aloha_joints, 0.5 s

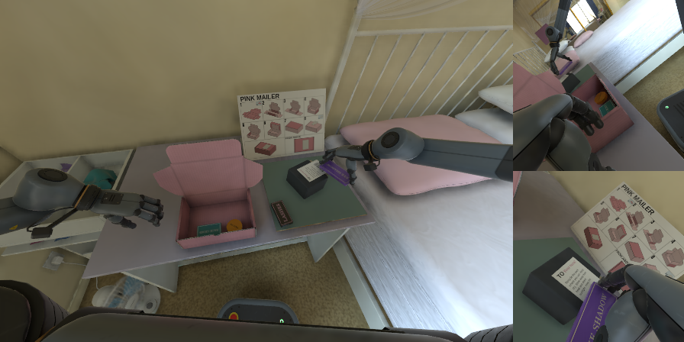R joints 85 86 -111 95 -49 25 140, 577 -276 884, 1 0 -100, 80 60 0, 96, tips 17 -20 118, 30 110 122, 6 111 123, -18 102 121. L joints 80 122 -122 116 -30 52 67, 339 352 879, 2 -10 -99, -21 97 -10, 57, tips 17 -10 124, 27 -83 125, 6 -84 125, -16 -83 121. Torso joints 611. Base. Head 3 48. Camera 129 4 1364, 67 3 -74, 5 -100 0
[1.393, 2.129, -2.136, 2.023, -0.520, 0.907, 1.165, 0.60, 0.017, -0.010, 0.124, 0.027, -0.083, 0.125, 0.006, -0.084, 0.125, -0.016, -0.083, 0.121, 1.489, 1.509, -1.939, 1.658, -0.861, 0.428, 2.447, 1.00, 0.017, -0.020, 0.118, 0.030, 0.110, 0.122, 0.006, 0.111, 0.123, -0.018, 0.102, 0.121, 0.611, 0.000, 0.000, 0.000, 0.052, 0.839]

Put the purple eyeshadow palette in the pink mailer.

[1.392, 2.130, -2.137, 2.023, -0.520, 0.907, 1.163, 0.60, 0.017, -0.010, 0.124, 0.027, -0.083, 0.125, 0.006, -0.084, 0.125, -0.016, -0.084, 0.121, 1.462, 1.515, -1.866, 1.832, -0.863, 0.500, 2.256, 1.00, 0.017, -0.003, 0.123, 0.029, 0.095, 0.126, 0.006, 0.101, 0.124, -0.019, 0.101, 0.122, 0.611, 0.000, 0.000, 0.000, 0.055, 0.838]
